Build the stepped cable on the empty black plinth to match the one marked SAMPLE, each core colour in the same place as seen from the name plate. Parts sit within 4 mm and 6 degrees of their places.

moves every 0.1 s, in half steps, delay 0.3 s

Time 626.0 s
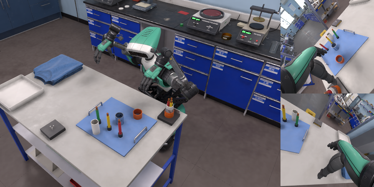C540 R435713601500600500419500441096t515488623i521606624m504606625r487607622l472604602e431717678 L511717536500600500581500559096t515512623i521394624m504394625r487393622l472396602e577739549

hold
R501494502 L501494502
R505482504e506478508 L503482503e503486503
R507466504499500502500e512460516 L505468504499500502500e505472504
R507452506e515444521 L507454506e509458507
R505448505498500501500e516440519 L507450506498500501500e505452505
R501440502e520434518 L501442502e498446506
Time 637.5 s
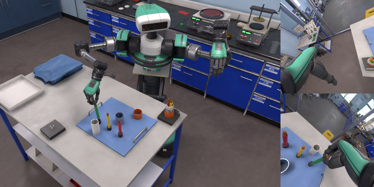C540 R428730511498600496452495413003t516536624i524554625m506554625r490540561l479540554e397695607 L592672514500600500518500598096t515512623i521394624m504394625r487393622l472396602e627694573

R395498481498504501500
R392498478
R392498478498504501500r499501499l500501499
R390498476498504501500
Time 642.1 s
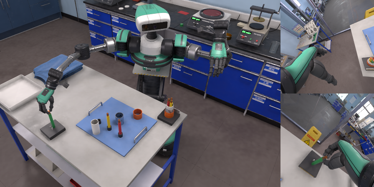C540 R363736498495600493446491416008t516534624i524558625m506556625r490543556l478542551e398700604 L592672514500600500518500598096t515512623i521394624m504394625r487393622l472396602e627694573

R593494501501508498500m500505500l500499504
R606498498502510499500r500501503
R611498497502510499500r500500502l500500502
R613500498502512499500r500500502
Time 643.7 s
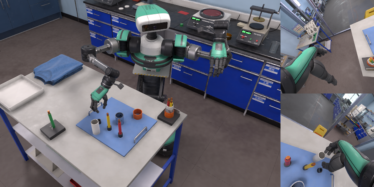C540 R444732497497600497424495435031t515524624i524570625m506570625r490540566l479539560e415693585 L592672514500600500518500598096t515512623i521394624m504394625r487393622l472396602e626694573

R508514502
hold
hold
hold
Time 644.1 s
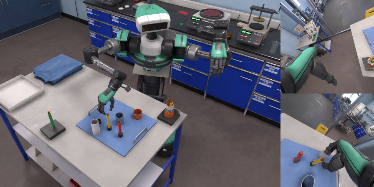C540 R449736497497600497424495436031t515524624i524570625m506570625r490540566l479539560e417694583 L592672514500600500518500598096t515512623i521394624m504394625r487393622l472396602e626694573

R499512502t500505500i500495500m500495500
R501524504
R501528504i500495500m500495500
R499522502t500504500i500495500m500495500
R499514502t500504500i500495500m500495500
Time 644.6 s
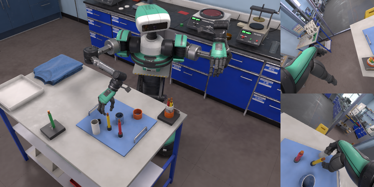C540 R449737497497600497424495436029t515525624i524569625m506569625r490540566l479539560e417694583 L592672514500600500518500598096t515512623i521394624m504394625r487393622l472396602e626694573

R499506502t500504500i500495500m500495500
R499502502t500504500i500494500m500495500
R500502500t500504500i500494500m500495500
Rt500504500i500494500m500495500
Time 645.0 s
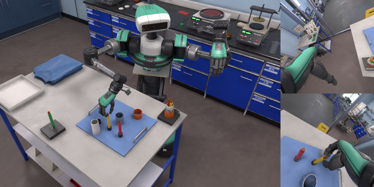C540 R449742498497600497424495436015t515531624i524561626m506561625r490540566l479539560e416696583 L592672514500600500518500598096t515512623i521394624m504394625r487393622l472396602e626694573

Rt500504500i500494500m500495500
Rt500502499i500498499m500499499
Rt500507498i499497498m500498498r500500499l500501499
Rt501511496i498496497m499496497r500500497l500500497
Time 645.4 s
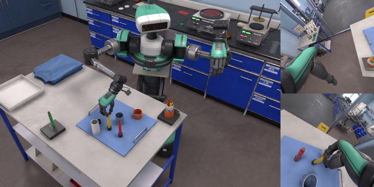C540 R449742498497600497424495436006t515534625i524555626m506556626r490540566l479539560e416697583 L592672514500600500518500598096t515512623i521394624m504394625r487393622l472396602e626694573

Rt501512496m499494497
Ri499494498r500500497l501500497
Rr500500497
R502490501r500500497l501501498
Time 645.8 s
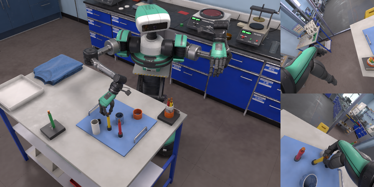C540 R449742498497600497424496436003t515536624i524554625m506555625r490540564l479539558e416697583 L592672514500600500518500598096t515512623i521394624m504394625r487393622l472396602e626694573

R502474501i498494498r500500497l500500498
R500456500
R498440501r500501497l500500498
R491424502
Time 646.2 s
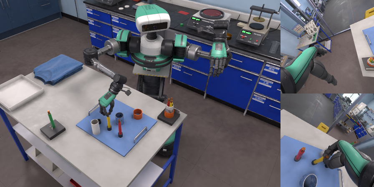C540 R449741498497600497424496436002t515537624i524554625m506554625r490540561l479540555e417696583 L592672514500600500518500598096t515512623i521394624m504394625r487393622l472396602e626694573

R481408501
R465406501r500501499l500501499
R447416498
R425438492502498501500
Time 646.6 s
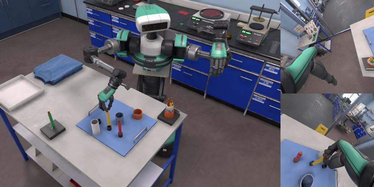C540 R449730498497600497424495436002t515537624i524554626m506554625r490541558l479540553e417692583 L592672514500600500518500598096t515512623i521394624m504394625r487393622l472396602e626694573

R408462487r499501499l500501499
R395488488
R389508488499498502500
R387520488
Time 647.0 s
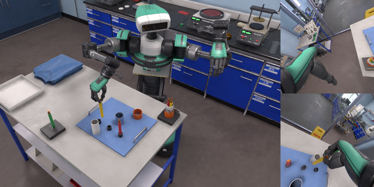C540 R438714497497600497424496435002t515537624i524554626m506554625r490541557l479541552e415686586 L592672514500600500518500598096t515512623i521394624m504394625r487393622l472396602e626694573

R387524488
R389528490498498501500
R389530490
R391530491
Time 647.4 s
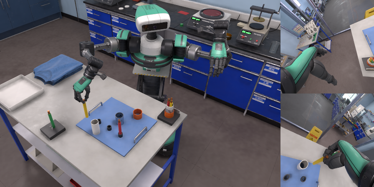C540 R413715494496600498425496434002t515537624i524554626m506554625r490542556l478541551e408688592 L592672514500600500518500598096t515512623i521394624m504394625r487393622l472396602e626694573

R390528493
R394526494499498502500
R398524493
R411524492
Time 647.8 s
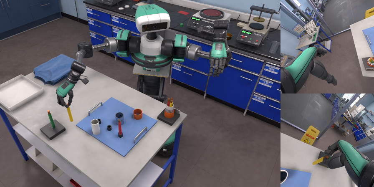C540 R390721492496600498426496433002t515537624i524554626m506554625r490542556l478541551e406692594 L592672514500600500518500598096t515512623i521394624m504394625r487393622l472396602e626694573

R427522492
R446522493
R466522497
R482518499
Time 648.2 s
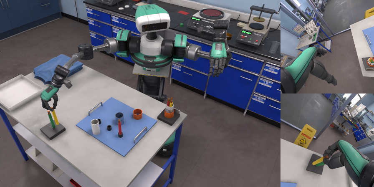C540 R371726491496600498426496433002t515537624i524554626m506554625r490542556l478541551e407693592 L592672514500600500518500598096t515512623i521394624m504394625r487393622l472396602e626694573

R490512499t500510497i498493497m500496499r500501499
hold
R500500500
R500498500t502511497i499494498m500495497
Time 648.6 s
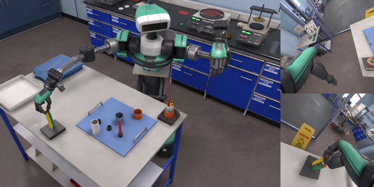C540 R363731491495600498426495433002t515537624i524554626m506554625r490542556l478541551e410695589 L592672514500600500518500598096t515512623i521394624m504394625r487393622l472396602e626694573

hold
hold
hold
R501498502
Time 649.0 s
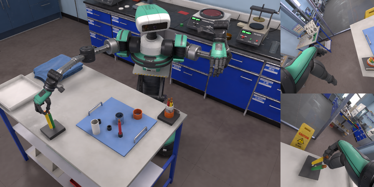C540 R362732491495600498426495433002t514537624i524553625m506554625r490543556l478541551e410695588 L592672514500600500518500598096t515512623i521394624m504394625r487393622l472396602e626694573

R500500506
R497502512502500501500
R497504512
R499506510
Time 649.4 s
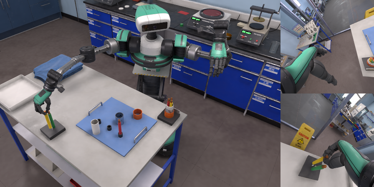C540 R362732491495600497426495433002t515537624i524554626m506554625r490543556l478541551e410696589 L592672514500600500518500598096t515512623i521394624m504394625r487393622l472396602e626694573

R500510506
R499510504501500498500
R500510500
R500508500
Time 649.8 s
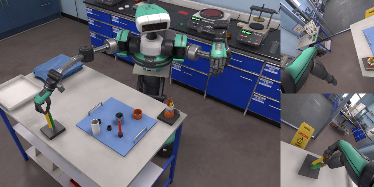C540 R362733493495600498426495433002t515537624i524554626m506554625r490543556l478541551e408696591 L592672514500600500518500598096t515512623i521394624m504394625r487393622l472396602e626694573

R504510501499500502500
R503516503
R498500499
R494498498
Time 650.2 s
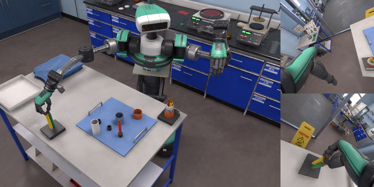C540 R362734493496600498426496433002t515537624i524554626m506554625r490543556l478541551e408697591 L592672514500600500518500598096t515512623i521394624m504394625r487393622l472396602e626694573

hold
hold
hold
hold
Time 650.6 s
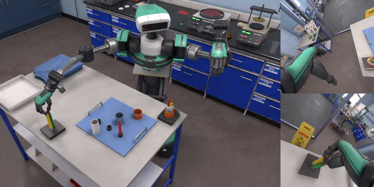C540 R362734493495600498426495433002t515537624i524554626m506554625r490543556l478541551e407697591 L592672514500600500518500598096t515512623i521394624m504394625r487393622l472396602e627694573

R499492498
R499486496
R503484490
R501490488
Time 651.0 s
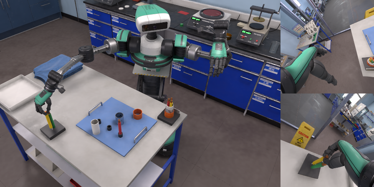C540 R362734493495600498426495433002t515537624i524554626m506554625r490543556l478541551e408697591 L592672514500600500518500598096t515512623i521394624m504394625r487393622l472396602e626694573

hold
R501496496500500500500
hold
hold
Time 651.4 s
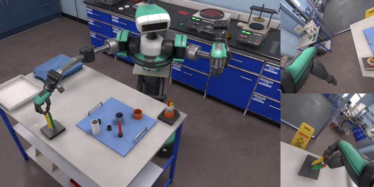C540 R362732491495600498426495433002t515537624i524554626m506554625r490543556l478541551e410696588 L592672514500600500518500598096t515512623i521394624m504394625r487393622l472396602e626694573

hold
hold
hold
R499500502
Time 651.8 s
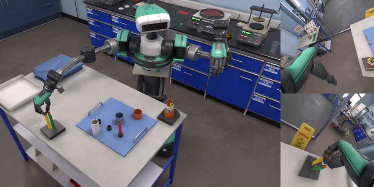C540 R362732490495600498426495433002t515537624i524554626m506554625r490543556l478541551e411696587 L592672514500600500518500598096t515512623i521394624m504394625r487393622l472396602e626694573

R499500504
hold
hold
hold
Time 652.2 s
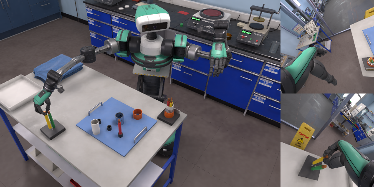C540 R362732490495600498426495433002t515537624i524554626m506554625r490543556l478541551e411696588 L592672514500600500518500598096t515512623i521394624m504394625r487393622l472396602e626694573

hold
R503498505
R506498510
R505500512t500510496m500496498
R506500510
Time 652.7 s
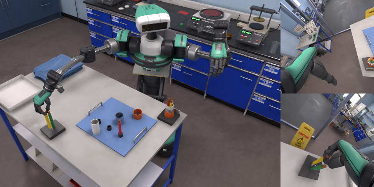C540 R362732491495600498426495433002t515537624i524554626m506554625r490543556l478541551e410696588 L592672514500600500518500598096t515512623i521394624m504394625r487393622l472396602e626694573

R504504507
R503508503
R499512502
R499512502
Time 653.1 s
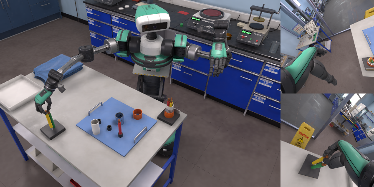C540 R363733493495600498426495433002t515537624i524554626m506555625r490543556l478541551e407696592 L592672514500600500518500598096t515512623i521394624m504394625r487393622l472396602e626694573

R499510504
R499510504499500498500t502510497m500495498
R501510504
R501510502498498499500
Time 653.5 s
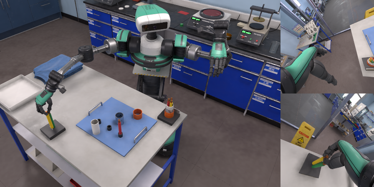C540 R363735493495600498426495433002t515537624i524554626m506555625r490543556l478541551e406697593 L592672514500600500518500598096t515512623i521394624m504394625r487393622l472396602e626694573

R499508502498500501500
R499508504496500499500
hold
hold
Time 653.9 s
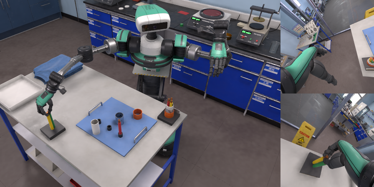C540 R363738494496600497427495432002t515537624i524554626m506554625r490543556l478541551e405699594 L592672514500600500518500598096t515512623i521394624m504394625r487393622l472396602e626694573

hold
hold
R500502500t500505499i499497499m500497499
Rt500499500i500499500m500499500
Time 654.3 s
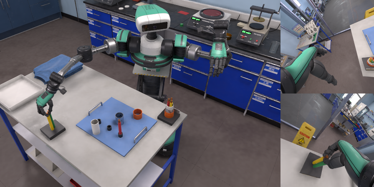C540 R363738494496600496427494432002t515537624i524554626m506554625r490543556l478541551e404699595 L592672514500600500518500598096t515512623i521394624m504394625r487393622l472396602e626694573

Ri500501500m500501500
R500496500t500499500i500502500m500502500
R502478501t500498500i500503500m500503500
R506460500t500497500i500503500m500503500
R527458499500498500500t500491500i499511499m500510500r500499504l500500502
R551470497500496500500t500489500i499513499m500512500l500499503
R578486495500494500500t500492500r500498507l501498506
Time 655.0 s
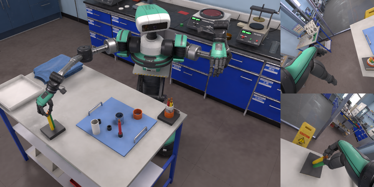C540 R363737494496600496427495432007t515535624i525556626m506557625r490543556l478541551e404698595 L592672514500600500518500598096t515512623i521394624m504394625r487393622l472396602e626694573

R598496492500492500500i500505500r500499504
R610502491502490501500r500500504l500500503
R614502492502488501500r500500502l500500502
R617500491501488498500r500500502l500500502
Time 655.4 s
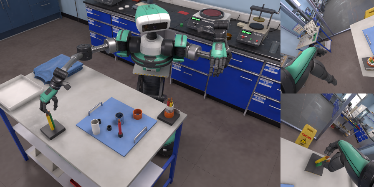C540 R372731493496600495428494431029t515525624i524569625m506568625r490541560l478540554e403696596 L592672514500600500518500598096t515512623i521394624m504394625r487393622l472396602e626694573

R617500491501488498500r500500502
R619502489502486499500r500500502
R619502491502486499500
R619500491501486498500m501500500
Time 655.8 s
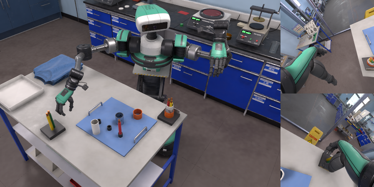C540 R396731491496600495434494425031t515524624i524570625m506570625r490541564l478540558e404696596 L592672514500600500518500598096t515512623i521394624m504394625r487393622l472396602e626694573

R616498493500488500500
R614498492500488500500
R615496490501488498500
R617498489501488498500
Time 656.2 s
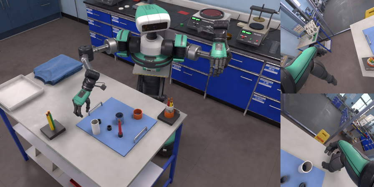C540 R420732489497600496441495419031t515524624i524570625m506570625r490541566l478540559e408696591 L592672514500600500518500598096t515512623i521394624m504394625r487393622l472396602e626694573

R617500491502490501500
R608504490502492501500
R596506491501492498500
R570516494
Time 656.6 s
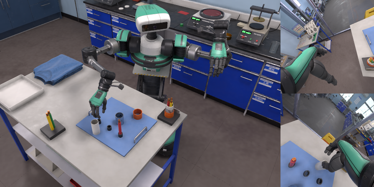C540 R445731486498600496448495415031t515524624i524570625m507569625r490541566l478540559e416695584 L592672514500600500518500598096t515512623i521394624m504394625r487393622l472396602e626694573

R546522498500496500500
R523520500
R508514500
hold
